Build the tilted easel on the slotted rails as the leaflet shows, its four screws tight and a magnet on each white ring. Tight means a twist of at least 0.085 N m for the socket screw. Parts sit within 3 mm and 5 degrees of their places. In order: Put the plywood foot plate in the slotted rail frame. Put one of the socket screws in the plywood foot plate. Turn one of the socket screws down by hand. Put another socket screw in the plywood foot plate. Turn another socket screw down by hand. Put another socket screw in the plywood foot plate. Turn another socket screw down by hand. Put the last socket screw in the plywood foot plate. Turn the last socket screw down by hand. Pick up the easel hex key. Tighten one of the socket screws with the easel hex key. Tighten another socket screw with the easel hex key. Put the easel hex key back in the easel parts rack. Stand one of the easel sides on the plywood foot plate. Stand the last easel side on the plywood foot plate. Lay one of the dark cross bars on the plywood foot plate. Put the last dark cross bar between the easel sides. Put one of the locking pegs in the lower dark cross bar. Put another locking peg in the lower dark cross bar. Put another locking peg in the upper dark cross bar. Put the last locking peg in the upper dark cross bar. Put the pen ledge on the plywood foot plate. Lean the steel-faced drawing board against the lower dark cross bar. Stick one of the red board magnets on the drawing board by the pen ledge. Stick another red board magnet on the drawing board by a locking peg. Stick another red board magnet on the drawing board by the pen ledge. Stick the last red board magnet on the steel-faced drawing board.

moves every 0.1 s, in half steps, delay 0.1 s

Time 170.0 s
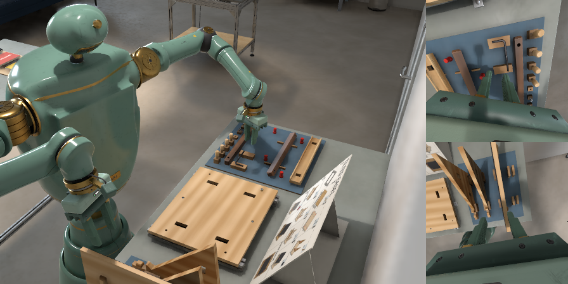C534 R444685425523597488460498408045e364655420 L540738601500600499428501570023e495656652

L489500563501428502500
L490498564500430500500
L490496564500428500500
L491496562500428500500e476470511
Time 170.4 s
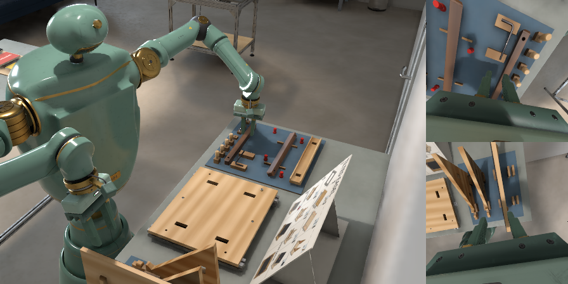C534 R444685425523597488460498408045e364655420 L538738615500600499403501523023e490647655

L491498562500428500500
L492498560500430500500
L491498562501428502500
L488498561500428500500
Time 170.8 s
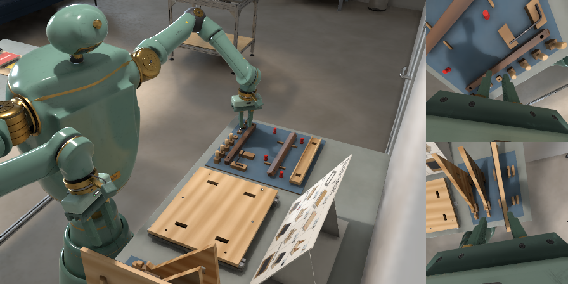C534 R444685425523597488460498408045e364655420 L536738628501600499405501470023e485640657

L488500561500428500500
L491500562500430500500
L491500562500432500500
L491506554500438500500
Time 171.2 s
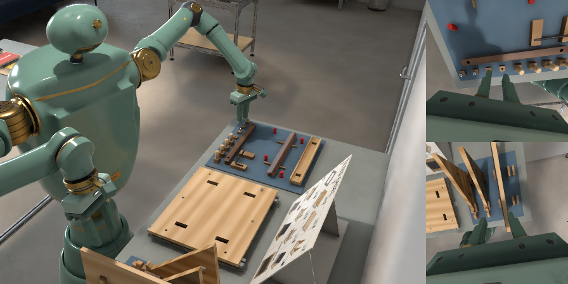C534 R444685425523597488460498408045e364655420 L534738641501600500433500426023e482635657

L495530534500462500500
L497554512500486500500
L498554501
L500538497
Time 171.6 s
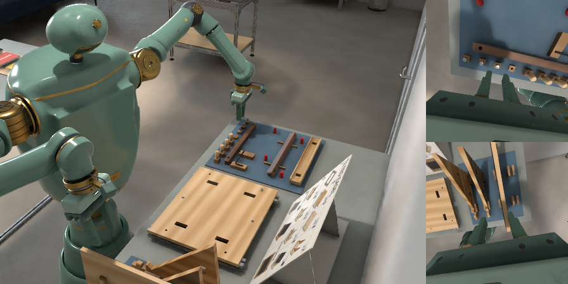C534 R444685425523597488460498408045e364655420 L533744648501600500458500409023e483637657

L500516497
hold
hold
hold
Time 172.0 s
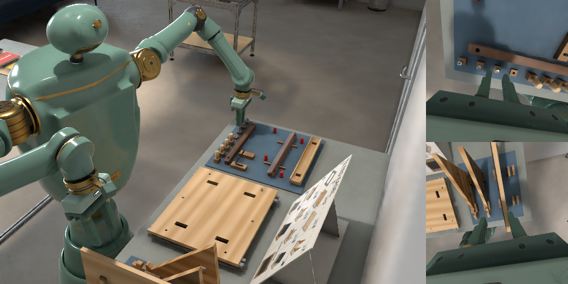C534 R444685425523597488460498408045e364655420 L533749648501600500458500409023e485640656

L500510500
L500520500
L500524500
L500522500
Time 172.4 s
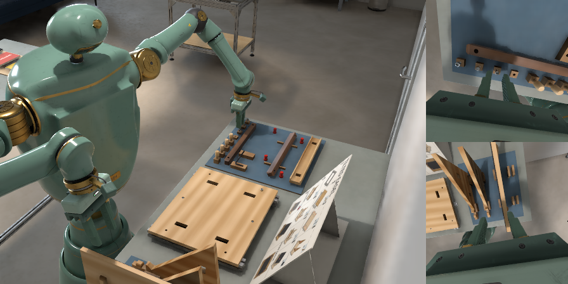C534 R444685425523597488460498408045e364655420 L534751648501600500458500409023e486641656

L500522500
L499522498
L499514498
hold
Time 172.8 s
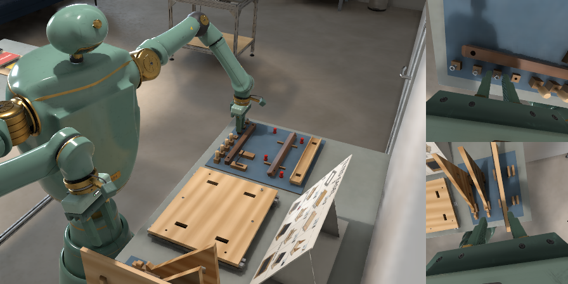C534 R444685425523597488460498408045e364655420 L534756647501600500458500409023e488645656

hold
L498498501500500500495
hold
L500500500500500500495
L500500500500500500495
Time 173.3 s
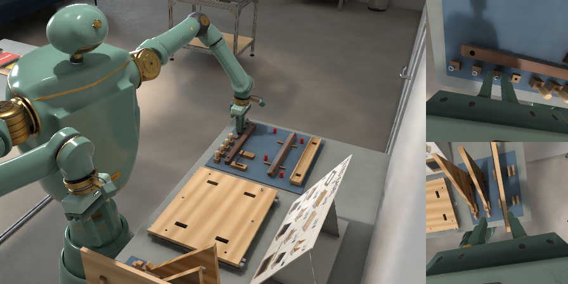C534 R444685425523597488460498408045e364655420 L533756648501600500458500409018e488645656

L500500500500500500495
L500498500500500500496
L500498500500500500496
hold
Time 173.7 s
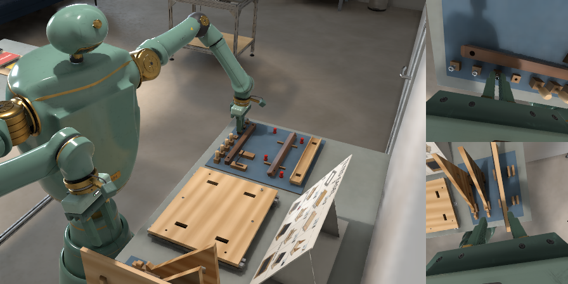C534 R444685425523597488460498408045e364655420 L534756648501600500458500409009e488645656

L498500501500500500497
hold
hold
hold
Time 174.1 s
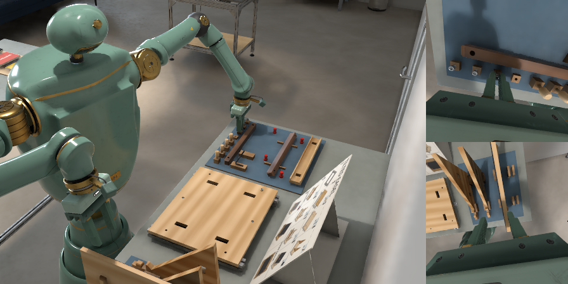C534 R444685425523597488460498408045e364655420 L533756648501600500458500409008e488645656

L500490500
L500480500
L499468496
L498458487
L497442470
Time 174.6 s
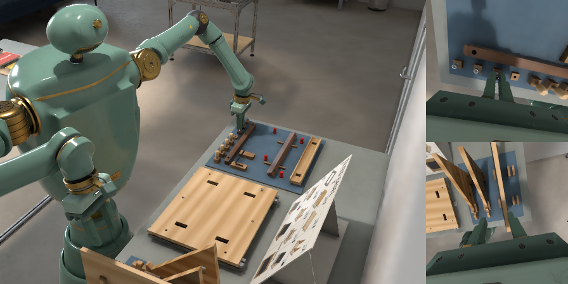C534 R444685425523597488460498408045e364655420 L533753647501600500458500409008e487643656

L495434454e478464501
L493438440500502500500
L492452432
L490472420500506503500
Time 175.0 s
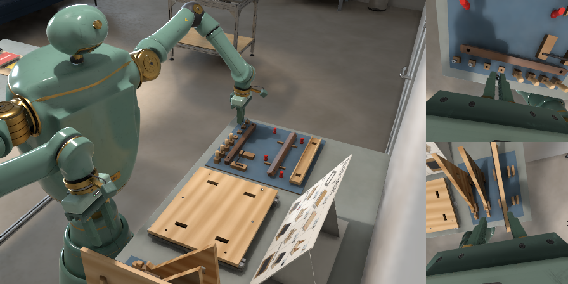C534 R444685425523597488460498408045e364655420 L533740638501600500458501409008e483635656

L492490412498508501500
L492500409498508501500
L493500410500508500500
L492498412500508500500
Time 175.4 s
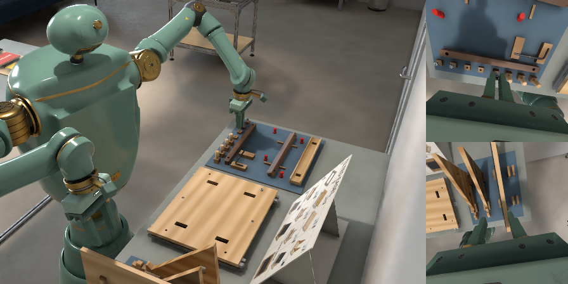C534 R444685425523597488460498408045e364655420 L531737620500600500453500412008e486635654

L490498410500508500500
L489498408498508501500
L489498408498508501500
L490498410500508500500
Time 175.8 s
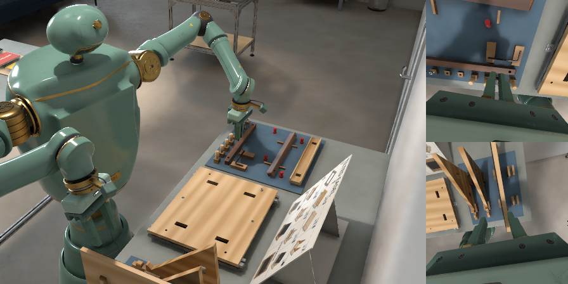C534 R444685425523597488460498408045e364655420 L529736601500600501448501414008e493645652

L490498410499508498500
L490498410499508498500e531614467
L491498407500508500500
L492498406500508500500
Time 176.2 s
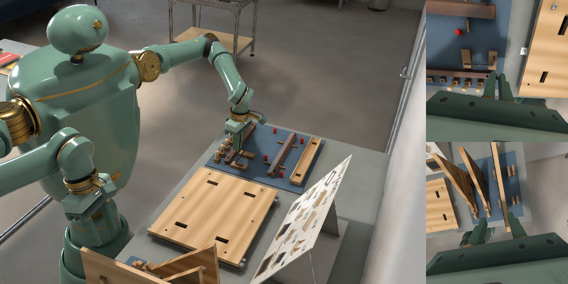C534 R444685425523597488460498408045e364655420 L527736585500600500444500417008e499666648

L492498409500508500500
L490498410500508500500
L490500410500508500500
L490502410500508500500
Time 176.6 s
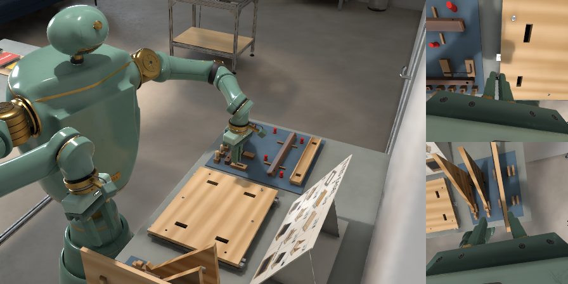C534 R444685425523597488460498408045e364655420 L525735562500600500439500421008e507685632

L490504410499508498500
L490506410499508498500
L490508410499506498500
L490506410500506500500e506524411
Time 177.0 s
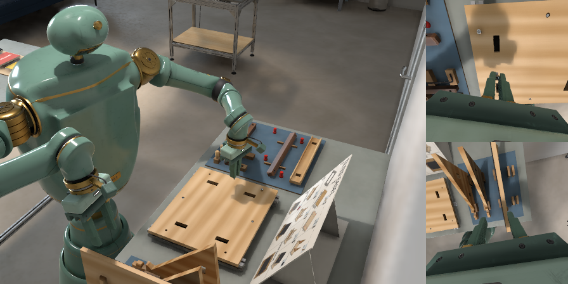C534 R444685425523597488460498408045e364655420 L523736543500600500434500425008e512692614

L489506411500506500500
L489504411499506498500
L489506411497506500500
L489506408497506500500
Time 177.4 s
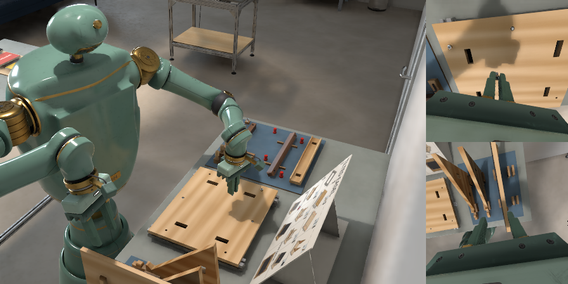C534 R444685425523597488460498408045e364655420 L521738524500600501431501428008e513696594

L489508408e482510409
L486508411500504500500
L484510412500506500500
L489510411497506500500
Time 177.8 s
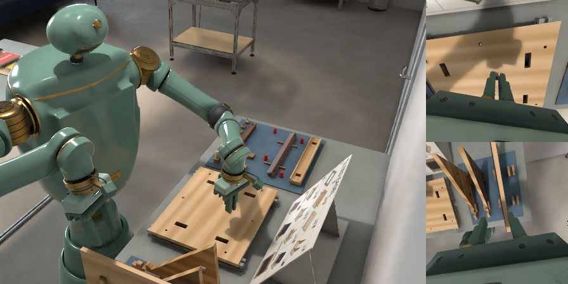C534 R444685425523597488460498408045e364655420 L518739504500600501428501430008e510697574

L493510410497506500500
L493508410497506500500
L491508414497506500500
L493506433
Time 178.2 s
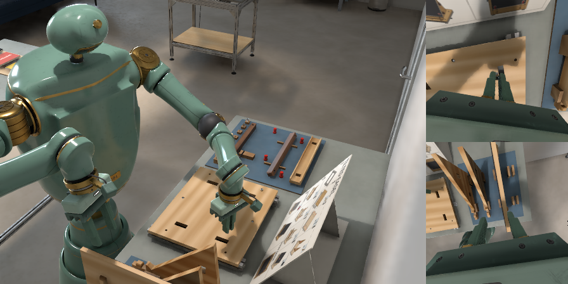C534 R444685425523597488460498408045e364655420 L516742485499600501425500434008e502695555

L495504456499502498500
L499502478
hold
hold
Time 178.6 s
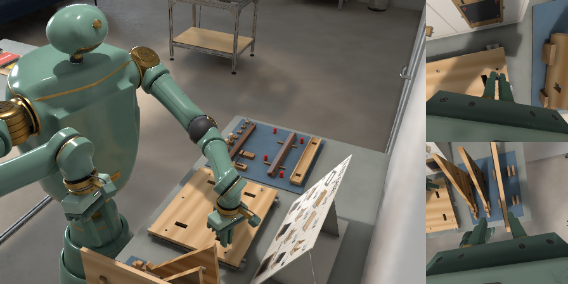C534 R444685425523597488460498408045e364655420 L514742474500600501424501435008e496690544

L500500503497500500500
hold
hold
L501500502
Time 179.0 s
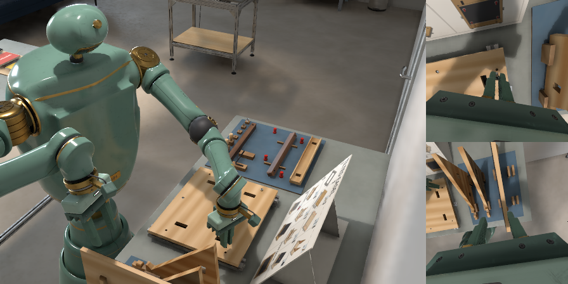C534 R444685425523597488460498408045e364655420 L514742474500600500424500435008e497691545

L500504500
L500510500
L498512501
L497510502
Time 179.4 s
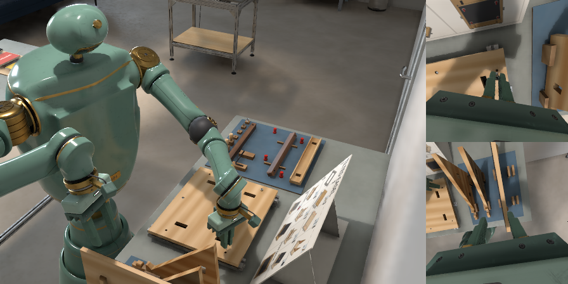C534 R444685425523597488460498408045e364655420 L515744474500600500424500435008e496691544

L498508501
L500508503
L500508503
L500506503
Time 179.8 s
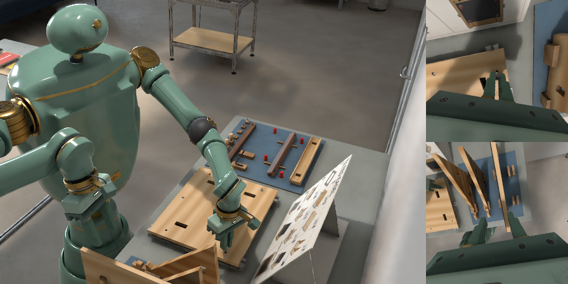C534 R444685425523597488460498408045e364655420 L514746475500600500424500435008e496692545

L498504501
L500504500
L500504500
L500504500
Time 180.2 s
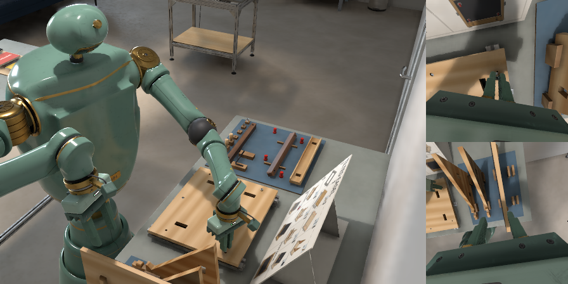C534 R444685425523597488460498408045e364655420 L514747475500600500424500435008e496692545

L498504501
L498504501
L500506500
L500506500
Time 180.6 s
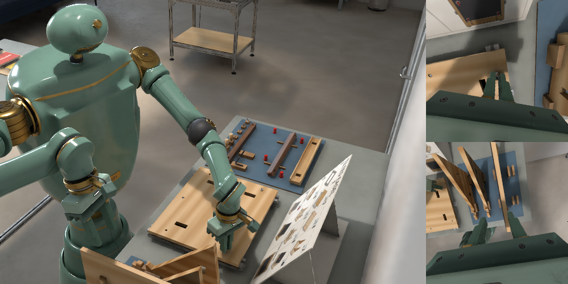C534 R444685425523597488460498408045e364655420 L514748475500600500424500435008e495693545

L500504500
L498504501
L498504501
L500504500
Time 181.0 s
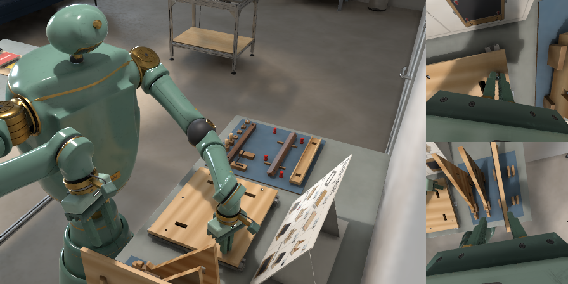C534 R444685425523597488460498408045e364655420 L514750475500600500424500435008e495693544

L500504500
L498504501
L500504503
L500504503
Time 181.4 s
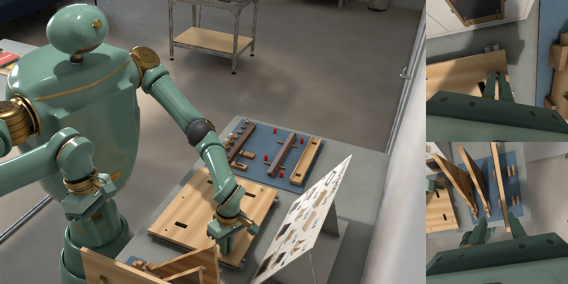C534 R444685425523597488460498408045e364655420 L514751475500600500424500435008e495693544

L498498501
L500498503
hold
hold
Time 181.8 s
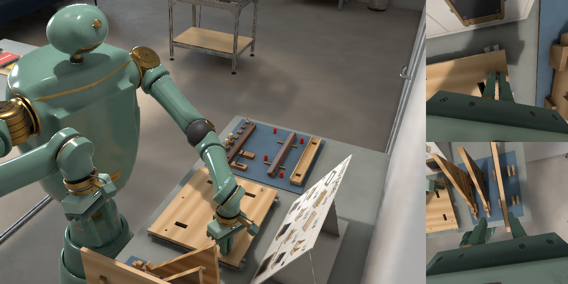C534 R444685425523597488460498408045e364655420 L514751475500600499424500435008e495694544

hold
hold
hold
hold
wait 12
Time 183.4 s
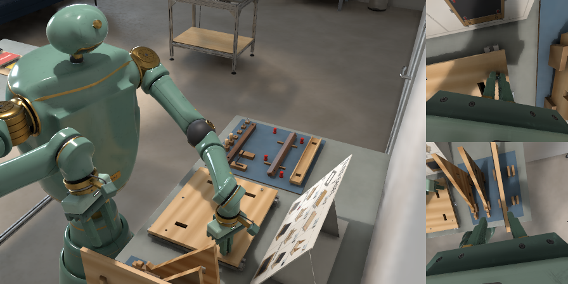C534 R444685425523597488460498408045e364655420 L514751475500600499424500435008e495694545

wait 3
L500498503502506499500
L500498503502518499500
L500498503500528500500
L500498503500530500500
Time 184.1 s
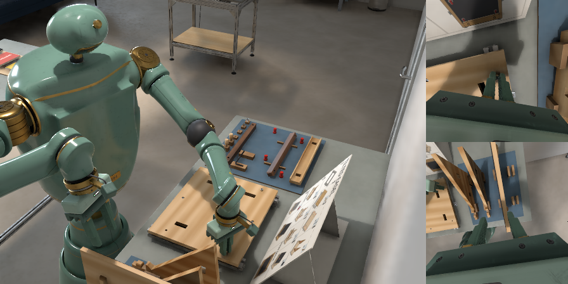C534 R444685425523597488460498408045e364655420 L514751475501600500420500440008e495694544

L500498503500530500500
L500498503500532500500
L500498503500532500500
L500498503502532499500
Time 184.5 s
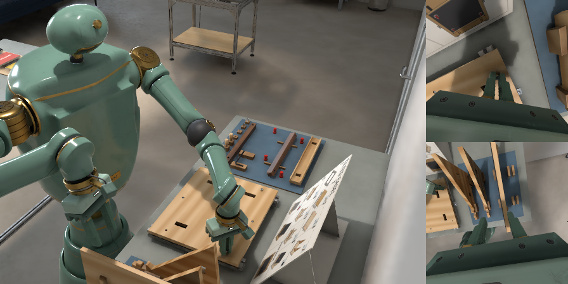C534 R444685425523597488460498408045e364655420 L514751475500600499409500459008e495694545

L500498503502532499500
L500498503501532502500
L500498503501532502500
L500498503500532500500
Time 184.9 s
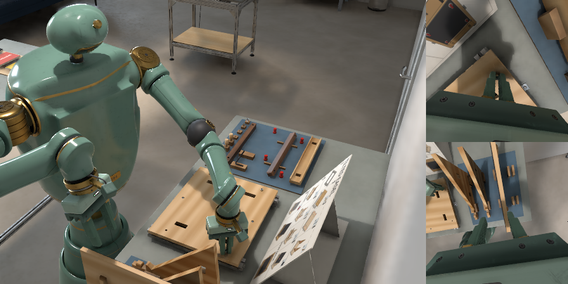C534 R444685425523597488460498408045e364655420 L514751475500600499402500481008e495693544

L500498503500532500500
L500498503500532500500
L500498503502532499500
L500498503502532499500
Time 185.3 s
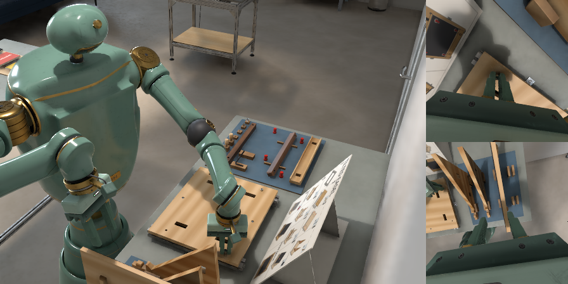C534 R444685425523597488460498408045e364655420 L514751475500600499400500504008e495693545

L500498503500532500500
L500498503500532500500
L500498503500528500500
L500498503500516500500
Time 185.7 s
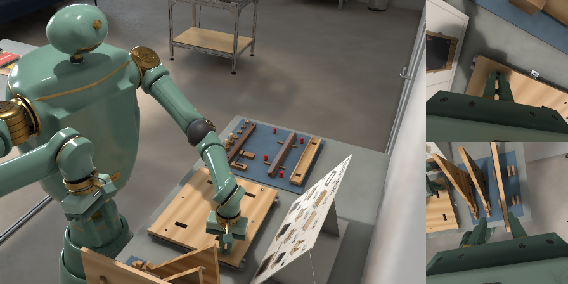C534 R444685425523597488460498408045e364655420 L514751475500600499403500524008e495693544

hold
hold
L500498503502512499500
L500498503502542499500
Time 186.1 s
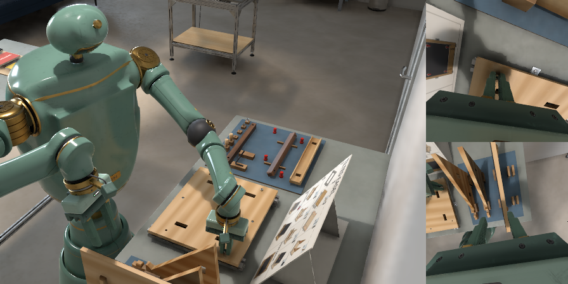C534 R444685425523597488460498408045e364655420 L514751475500600499406500534008e495693545

L500498503500568500500
L500498503500578500500
L500498503500580500500
L500498503500580500500
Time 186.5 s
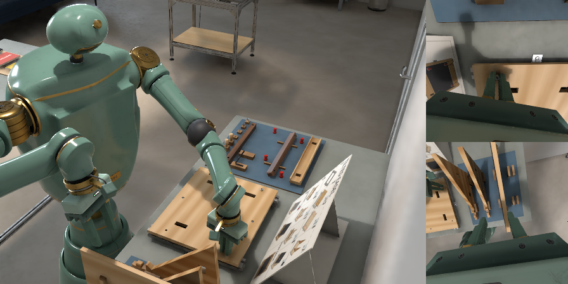C534 R444685425523597488460498408045e364655420 L515751475500600499427500569008e495693545

L500498503500580500500
L500498503500580500500
L500498503502580499500
L500498503502580499500
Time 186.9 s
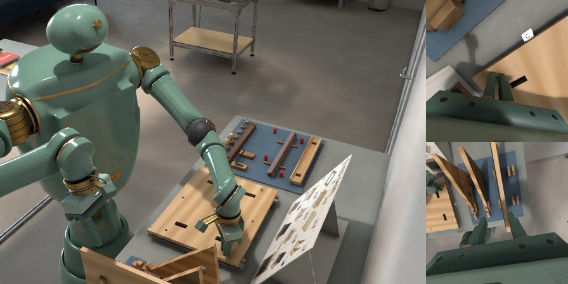C534 R444685425523597488460498408045e364655420 L515751475499600499477500597008e495693545

L500498503500580500500
L500498503500578500500
L500498503500580500500
L500498503500580500500
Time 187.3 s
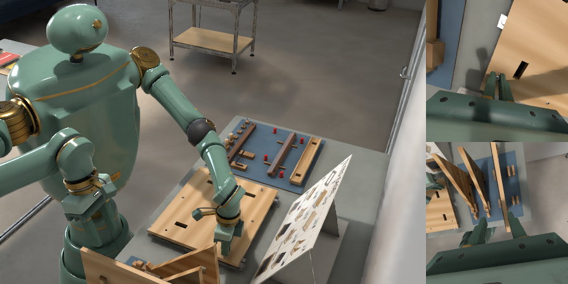C534 R444685425523597488460498408045e364655420 L515751475499600500534500594008e495693544

L500498503500580500500
L500498503500580500500
L500498503500580500500
L500498503500580500500
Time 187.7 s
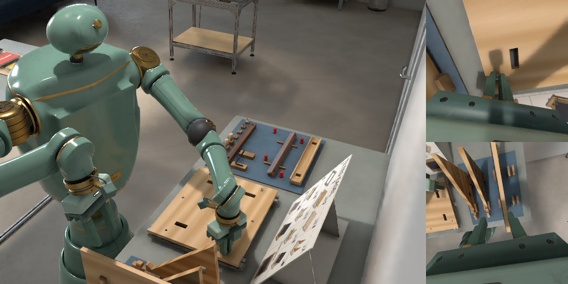C534 R444685425523597488460498408045e364655420 L515751475500600500581500559008e495693545

L500498503500568500500
L500498503500538500500
hold
hold
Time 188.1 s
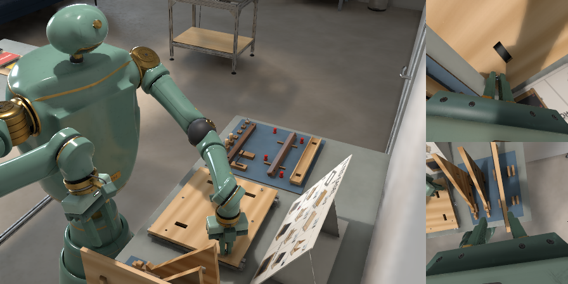C534 R444685425523597488460498408045e364655420 L515751474500600500598500518008e495693545

L498498501500500500507
hold
hold
hold
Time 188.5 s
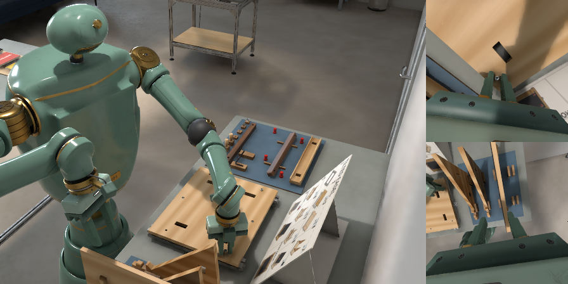C534 R444685425523597488460498408045e364655421 L515751475500600500598500517015e495693545

hold
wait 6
L500500500500490500500
L501500502500466500500
L501498502500446500500
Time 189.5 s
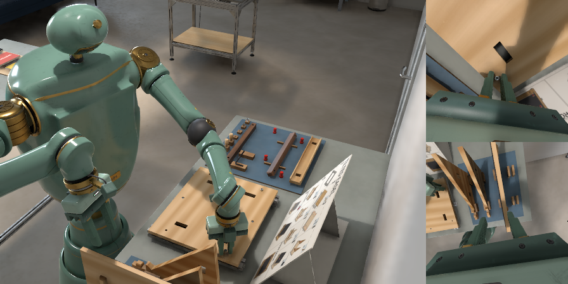C534 R444685425523597488460498408045e364655420 L515751474500600500597500523015e495693544

L498498501500438500500
L498498501500438500500
L498500501500438500500
L500500500500438500500
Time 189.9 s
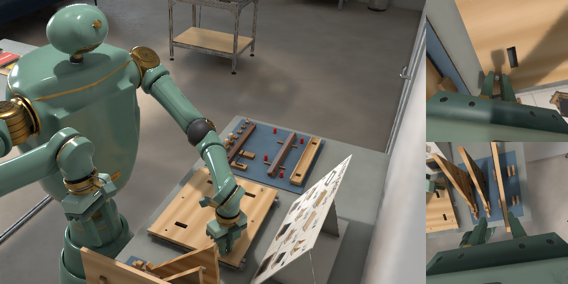C534 R444685425523597488460498408045e364655420 L515751475500600500578500563015e495693545

L500500500500436500500
L500498500500436500500
L498498501502438499500
L498498501502438499500
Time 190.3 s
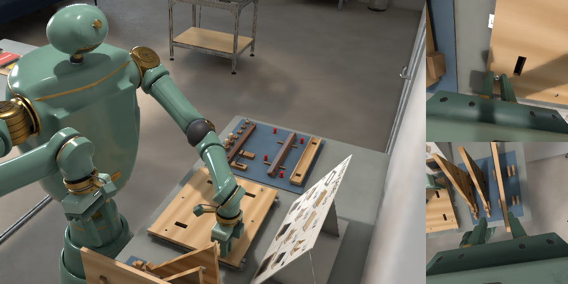C534 R444685425523597488460498408045e364655420 L515751475499600500545500589015e495693544

L498500501500438500500
L498500501500438500500
L500498500500438500500
L500498500500438500500
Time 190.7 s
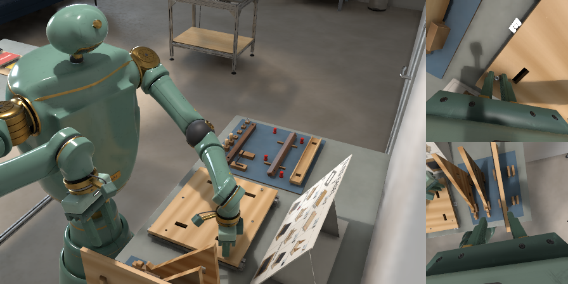C534 R444685425523597488460498408045e364655420 L515751475500600500495500600015e494694544

L498500501500438500500
L498500501500436500500
L498498501500438500500
L498498501502438499500
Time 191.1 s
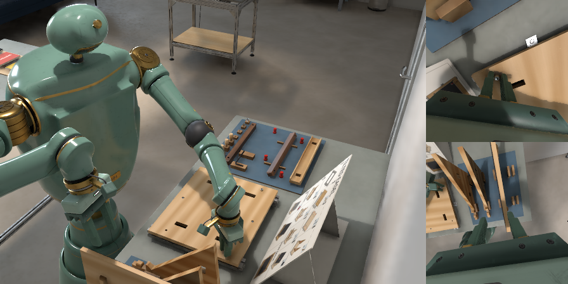C534 R444685425523597488460498408045e364655420 L515751475500600500451500587015e494694544

L501500502502438499500
L501500502500436500500
L498498501500438500500
L498498501500438500500
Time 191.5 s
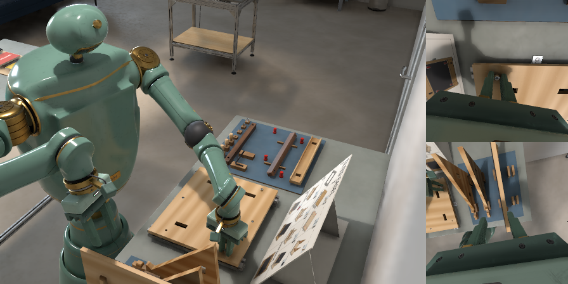C534 R444685425523597488460498408045e364655420 L515751475500600500417500556015e493694543

L500498500500438500500
L500500500500436500500
L498500501500436500500
L498498501500438500500
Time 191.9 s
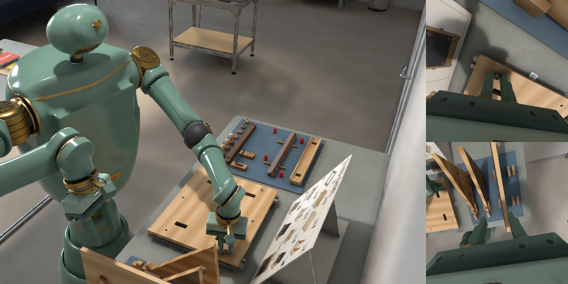C534 R444685425523597488460498408045e364655420 L514751475500600500401500512015e492695543

L498498501500448500500
L498500501500472500500
hold
hold
